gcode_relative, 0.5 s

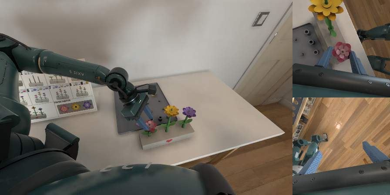R 230 -542 1148, 0 0 -100, 0 -100 0, 110. L 340 142 971, 5 -50 -87, -100 -9 -1, 47. Base. Head 26 44. Camera 103 36 1358, 65 31 -70, 44 -90 0

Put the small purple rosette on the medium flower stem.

T2 G91 G1 X31.7 Y43.9 Z-14.6 A0.0 B-0.1 C-21.9 S47.0
